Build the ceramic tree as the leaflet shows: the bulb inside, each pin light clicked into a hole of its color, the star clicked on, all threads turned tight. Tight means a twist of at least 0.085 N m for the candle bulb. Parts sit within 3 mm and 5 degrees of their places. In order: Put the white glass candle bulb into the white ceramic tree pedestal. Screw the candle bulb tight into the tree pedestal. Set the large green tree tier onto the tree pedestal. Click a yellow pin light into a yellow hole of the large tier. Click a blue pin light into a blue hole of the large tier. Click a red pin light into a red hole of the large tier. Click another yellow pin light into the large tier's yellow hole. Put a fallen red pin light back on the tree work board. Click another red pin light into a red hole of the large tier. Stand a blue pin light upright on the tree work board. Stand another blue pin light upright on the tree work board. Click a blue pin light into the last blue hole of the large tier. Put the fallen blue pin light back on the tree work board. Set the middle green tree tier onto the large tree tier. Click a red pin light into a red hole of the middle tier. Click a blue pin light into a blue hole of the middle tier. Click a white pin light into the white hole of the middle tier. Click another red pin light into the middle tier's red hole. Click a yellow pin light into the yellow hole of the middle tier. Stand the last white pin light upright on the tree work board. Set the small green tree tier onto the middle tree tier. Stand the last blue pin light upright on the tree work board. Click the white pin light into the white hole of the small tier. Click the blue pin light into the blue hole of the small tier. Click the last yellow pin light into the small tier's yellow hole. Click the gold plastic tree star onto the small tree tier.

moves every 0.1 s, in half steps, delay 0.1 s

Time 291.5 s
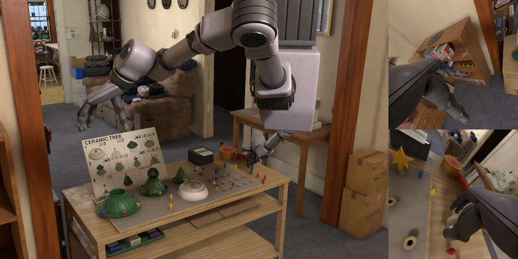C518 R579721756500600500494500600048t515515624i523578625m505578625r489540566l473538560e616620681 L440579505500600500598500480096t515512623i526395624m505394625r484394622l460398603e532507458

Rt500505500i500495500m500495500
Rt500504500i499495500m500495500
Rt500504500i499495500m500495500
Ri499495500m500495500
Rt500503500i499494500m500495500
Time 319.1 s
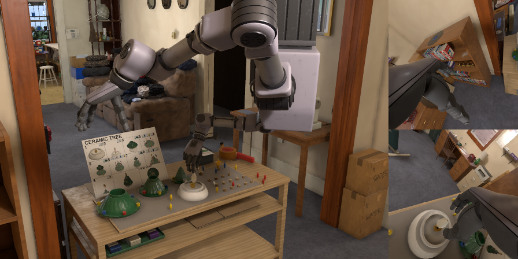C518 R500693689497600500462499408049t515515624i523579625m505579625r489540566l473538560e579630680 L440579505500600500598500480096t515512623i526395624m505394625r484394622l460398603e532507458

R500508500
hold
hold
hold
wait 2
R500516500
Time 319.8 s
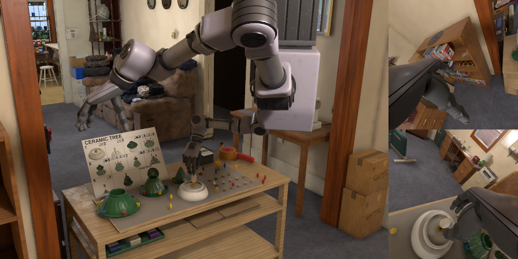C518 R500694689500600500463500407049t515515624i523579625m505579625r489540566l473538560e577631679 L440579505500600500598500480096t515512623i526395624m505394625r484394622l460398603e532507458

R500530500
R499536498
R498534501
R500530500
R500524500
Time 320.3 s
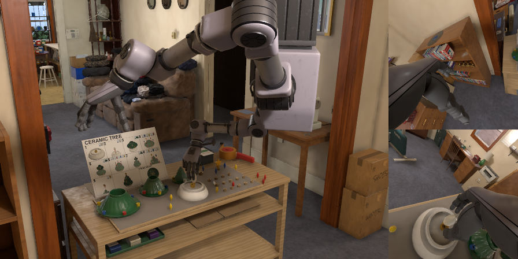C518 R500702689500600500463500407049t515515624i523579625m505579625r489540566l473538560e574633676 L440579505500600500598500480096t515512623i526395624m505394625r484394622l460398603e532507458

R500514500
hold
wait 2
Rt500504500i500497500m500497500
Rt500505500i500495500m500495500
Rt500505500
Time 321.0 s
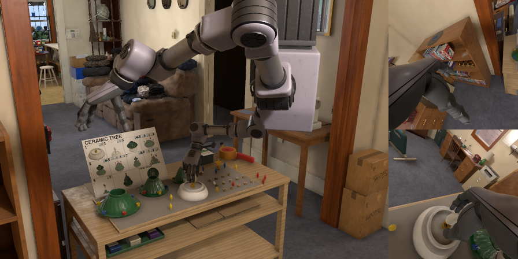C518 R500704689500600500463500407048t515515624i523578625m505578625r489540566l473538560e573633675 L440579505500600500598500480096t515512623i526395624m505394625r484394622l460398603e532507458

Rt500504500i500495500m500495500
Rt500504500i500495500m500495500
Ri500495500
Rt500504500i500495500m500495500
Rt500504500i500495500m500495500
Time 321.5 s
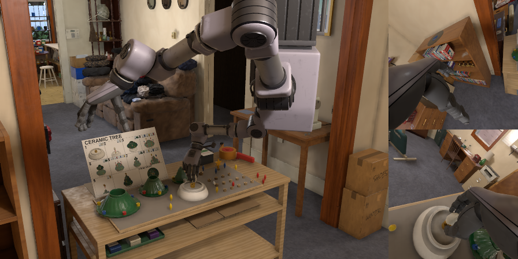C518 R500704689500600500463500407033t515522624i523570625m505570625r489540566l473538560e573633676 L440579505500600500598500480096t515512623i526395624m505394625r484394622l460398603e532507458

Rt500504500i500495500
Rt500504500i500495500m500495500
Rt500504500i500495500m500495500
Rt500504500i500495500m500495500
Rt500499500i499494500m500501500
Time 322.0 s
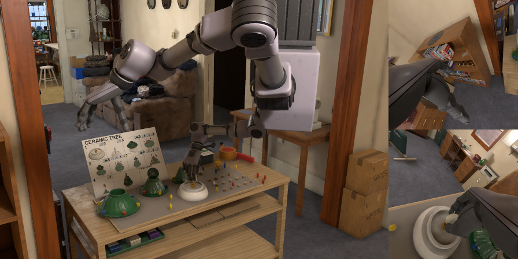C518 R500704689500600500463500407021t515527624i522563626m505563625r489540566l473538560e573633676 L440579505500600500598500480096t515512623i526395624m505394625r484394622l460398603e532507458

Rt500505499i500498499m500498499r500500499l500500499
Rt501512497i500496498m500496498r500500497l500500498
Rt501515496i500496498m500494498l500500497
R500498500t501511497m500496498r500500497
R500492500t501511497i500494498m500494498r500500497l500500498
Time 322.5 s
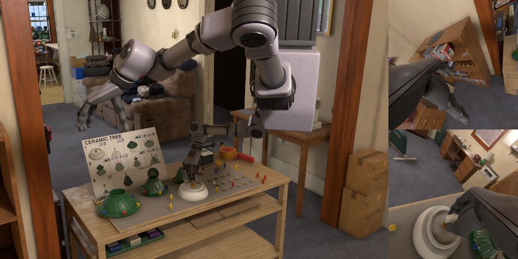C518 R500704689500600500463500407018t515529624i522562625m505562625r489540564l473538558e573633676 L440579505500600500598500480096t515512623i526395624m505394625r484394622l460398603e532507458

R500486500r500500497l500500498
R498484501t501511497r500500497l500500498
R498486501t501512497r500500497l500500498
Rl500500498
Ri499493498r500501497l500501498
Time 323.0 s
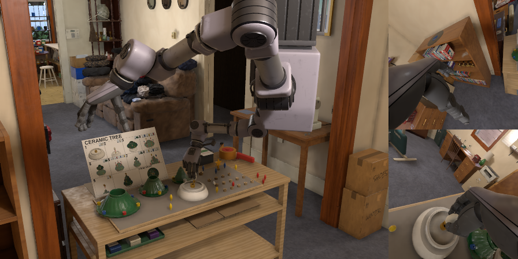C518 R500701689500600500463500407018t515529624i522561625m505562625r489540560l473538555e574633677 L440579505500600500598500480096t515512623i526395624m505394625r484394622l460398603e532507458

Rt501513496l500501498
Rm500493497l500501498
R496502501t501514496r500501499l500501498
R492508503
R491512505r500502499l500501499
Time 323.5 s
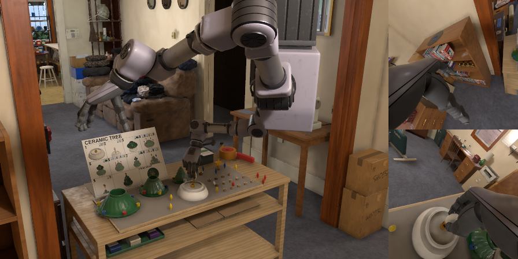C518 R499702689499600500463500407018t515529624i522561625m505562625r488542556l472539551e573633676 L440579505500600500598500480096t515512623i526395624m505394625r484394622l460398603e532507458

R494514505t501514496i499492497
R497514505t501515496
R497512502m500492497
R498512501
R500510500
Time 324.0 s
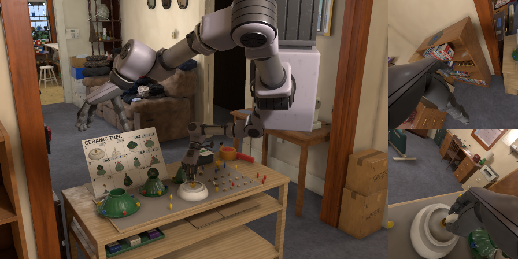C518 R498705690500600500463500407017t515529624i522561625m505562625r488543556l472540551e570633676 L440579505500600500598500480096t515512623i526395624m505394625r484394622l460398603e532507458

hold
R500502500
hold
hold
hold
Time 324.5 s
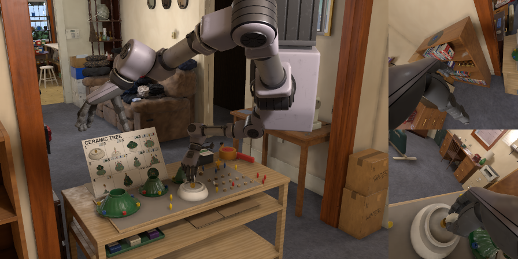C518 R498706690500600500463500407017t515530624i522562625m505562625r488543556l472540551e569633675 L440579505500600500598500480096t515512623i526395624m505394625r484394622l460398603e532507458

R500500500500522500500
R500500500500546500500t502513496
R501502502500572500500
R501502502500588500500
R501502502500598500500
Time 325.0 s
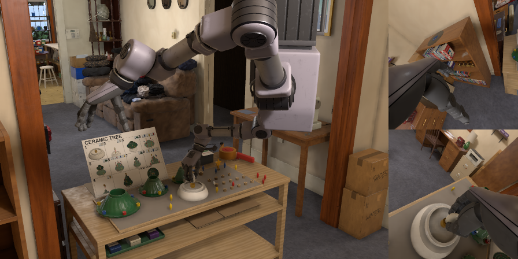C518 R498706690500600501432501427017t515530624i522562625m505562625r488543556l472540551e578634675 L440579505500600500598500480096t515512623i526395624m505394625r484394622l460398603e532507458

R500502500498602501500t501511497
R500502500500600503500
R500502500501600502500i499492498
R500502500501600502500m500493497
R501502502503600500500
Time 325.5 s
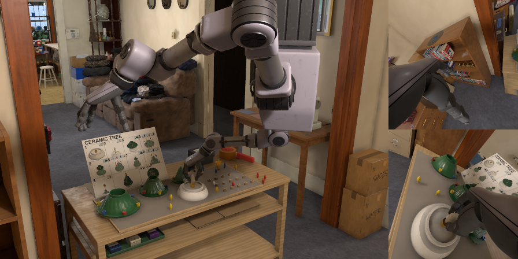C518 R497706690500600499400501507017t516530624i522562625m505562625r488543556l472540551e594639663 L440579505500600500598500480096t515512623i526395624m505394625r484394622l460398603e532507458

R500502500502602499500
R500502500502602499500
R501502502503600500500
R500502500503600500500
R500502500502600499500
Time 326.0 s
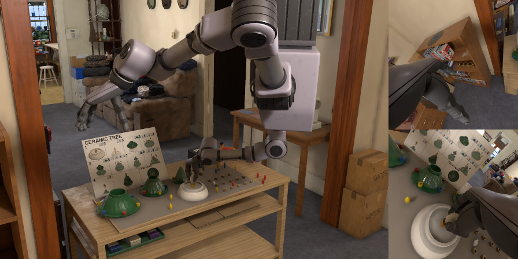C518 R497706690499600499444500583017t516530624i522562625m505562625r488543556l472540551e588645642 L440579505500600500598500480096t515512623i526395624m505394625r484394622l460398603e532507458

R500502500500600497500
R502502499500600497500
R502502499500598497500
R502502499500600497500
R502502499500600497500
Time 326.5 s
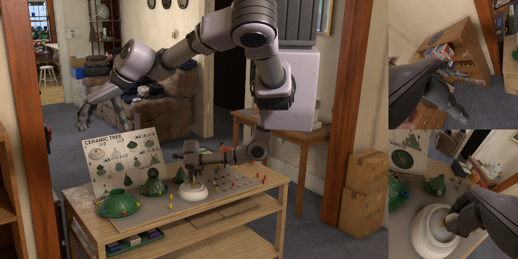C518 R497706690499600500536501593017t515530624i522562625m505562625r488543556l472540551e563644636 L440579505500600500598500480096t515512623i526395624m505394625r484394622l460398603e532507458

R500502500500602497500
R500502500499602498500
R502502499499602498500
R502502499499598498500
R502500499499584498500
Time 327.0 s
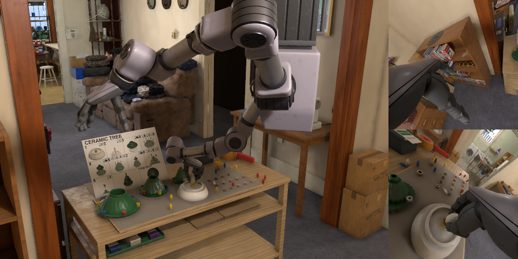C518 R497706691499600501593501538017t515530624i522562625m505562625r488543556l472540551e545637643 L440579505500600500598500480096t515512623i526395624m505394625r484394622l460398603e532507458

R500500497497564500500
R499500498497536500500
hold
hold
Rt501509498i500494498m500495498
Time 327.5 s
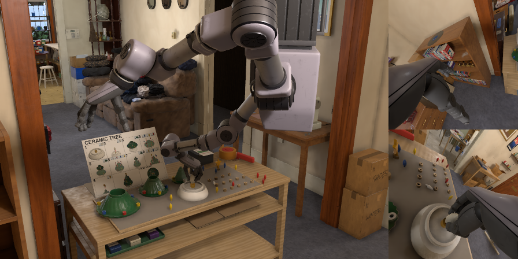C518 R497706690500600500600500500017t515530624i522562625m505562625r488543556l472540551e537631650 L440579505500600500598500480096t515512623i526395624m505394625r484394622l460398603e532507458

Rt500503499i500498499m500498499
Rt500499500i500501500m500501500
hold
Rt500499500i500501500m500501500
Rt500499500m500501500
Rt500497500i500503500m500503500
Rt500494500i501508500m500508500r500499503l500499502
Ri501509499m500507500r500499505l500498505
Rt500497500i500505500m500504500r500499505l501498506
Ri500501500r500499506l500499505
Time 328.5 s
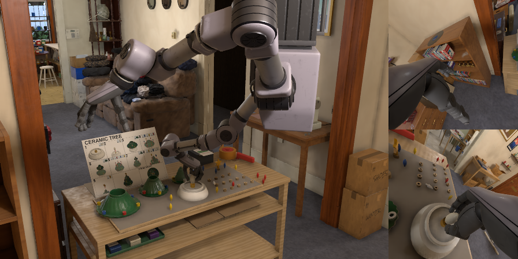C518 R497706690499600500600501500032t515523624i523571625m505570625r488542558l473539553e537631650 L440579505500600500598500480096t515512623i526395624m505394625r484394622l460398603e532507458

Ri500499500r500499505l500500504
Rr500499504
Ri500499500
Rr500499501
R500500500499496498500
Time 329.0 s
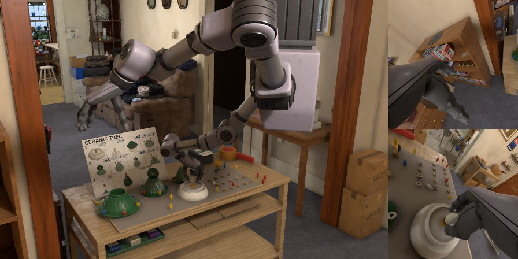C518 R497706690499600500600501500034t515522624i523571625m505571625r489541565l473538559e537631650 L440579505500600500598500480096t515512623i526395624m505394625r484394622l460398603e532507458

R500502500500474500500
R500502500500448500500
R503504498500418500500
R500502497500396500500
R500502497501386502500
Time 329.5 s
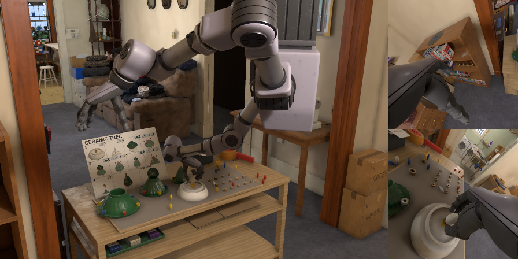C518 R497706690500600499590500543034t515522624i523571625m505571625r489540566l473538559e542635645 L440579505500600500598500480096t515512623i526395624m505394625r484394622l460398603e532507458

R500500497501382502500
R502500499501384502500
R502500499501382502500
R502500499501384502500
R500500500501384502500
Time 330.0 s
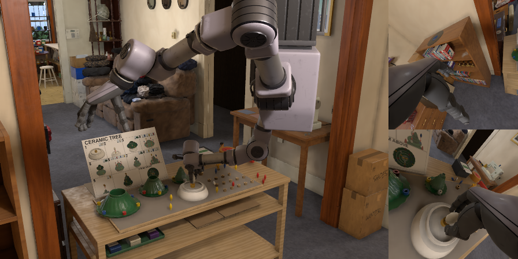C518 R497706690501600499509501600034t515522624i523571625m505571625r489540566l473538559e568645636 L440579505500600500598500480096t515512623i526395624m505394625r484394622l460398603e532507458

R502500499501382502500
R502500499500384503500
R502498499498382504500
R501498502498382504500
R501498502500386503500
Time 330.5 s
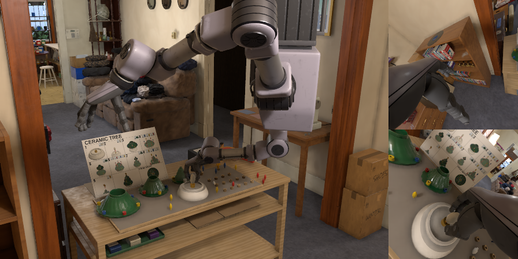C518 R498706690501600500412501548034t515522624i523571625m505571625r489540566l473538559e593643649 L440579505500600500598500480096t515512623i526395624m505394625r484394622l460398603e532507458

R498498501498388501500
R498498501497388502500
R500496503496388501500
R501498502497386500500
R498498501496384501500
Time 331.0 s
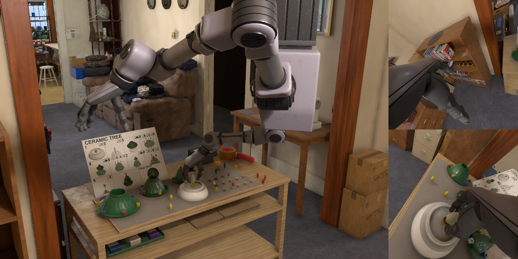C518 R498707690501600502408502461034t515522624i523571625m505571625r489540566l473538559e592637668 L440579505500600500598500480096t515512623i526395624m505394625r484394622l460398603e532507458

R497496502496384501500
R498496501497382500500
R499496498498384497500
R499498498498384497500
R497496500498382497500
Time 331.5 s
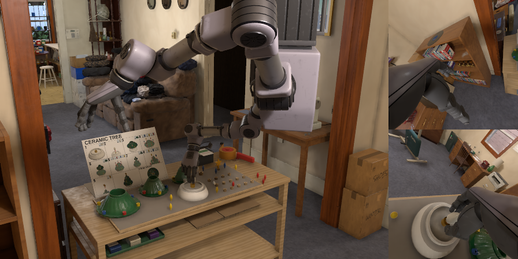C518 R498707691499600501487501401034t515522624i523571625m505571625r489540566l473538559e565633674 L440579505500600500598500480096t515512623i526395624m505394625r484394622l460398603e532507458

R499498498500384497500
R498498497500400497500
R500496497500424497500
R500496500500454497500
hold
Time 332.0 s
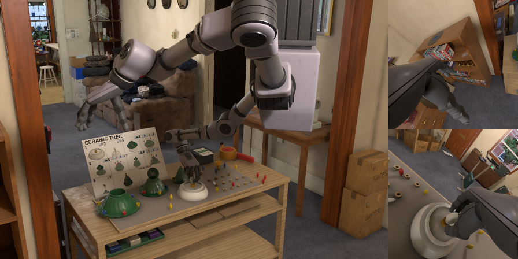C518 R498706691499600500567501425034t515522624i523571625m505571625r489540566l473538559e538627664 L440579505500600500598500480096t515512623i526395624m505394625r484394622l460398603e532507458

R499500498500496497500
hold
hold
Ri500499500m500499500
Rt500503500i500496500m500496500
Rt500507500i499492500m500492500
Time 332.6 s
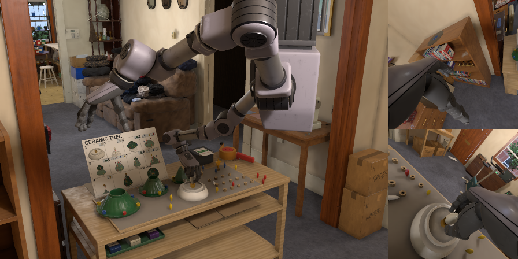C518 R497706690500600500570500428032t515523624i523570625m505570625r489540566l473538559e535626663 L440579505500600500598500480096t515512623i526395624m505394625r484394622l460398603e532507458

Rt500510500m500490500
Rt500509501i500495500m500495500
Rt500500501i500499500m500496500
Rt500502499i500497499m500498499
Rt501507497i499494498m500495498r500500498l500500498
Rt501513496i499492498m500494497r500500497
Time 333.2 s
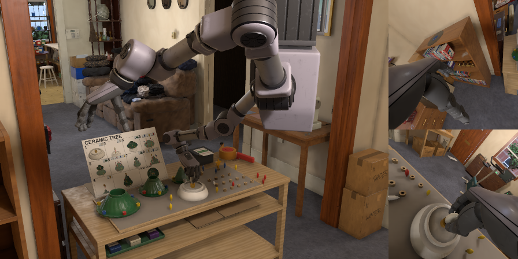C518 R498706690500600500570500428019t515529624i522563625m505562626r489540565l473538559e535626663 L440579505500600500598500480096t515512623i526395624m505394625r484394622l460398603e532507458

Rt501513496l500500497
Rt501514496i499492498m500493497r500500497
Rt502514496r500500497l500500498
Rl500500498
Rr500500497l500500498
R501500502500518500500
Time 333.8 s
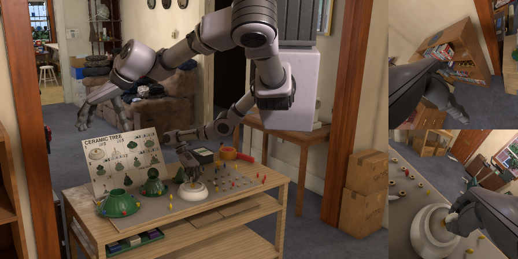C518 R498706690500600500570500428018t515530624i522563625m505562625r489540560l473538555e535626663 L440579505500600500598500480096t515512623i526395624m505394625r484394622l460398603e532507458

R501500502500540500500r500501497l500501498
R501500502501566502500t501510497i500494498m500495498l500501498
R501500502501588502500t501511497l500501498
R502500503500598500500t501512497i499493498m500494498r500501499l500501498
R502500503498602501500t502514496i499492498m500493498
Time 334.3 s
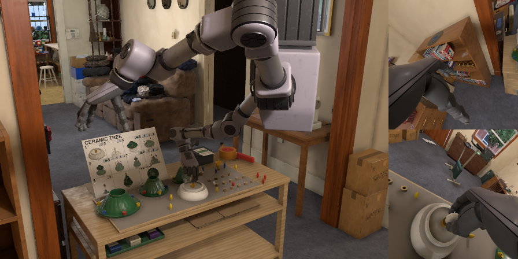C518 R498706690500600501524501403018t514530624i522563625m505562625r488541557l473539552e551630670 L440579505500600500598500480096t515512623i526395624m505394625r484394622l460398603e532507458

R501500502498600501500r500501499l500501499
R503500500498602501500t502513496m500492497r500501499
R502500499498602501500r500501499
R503500500501604502500
R502500499501602502500
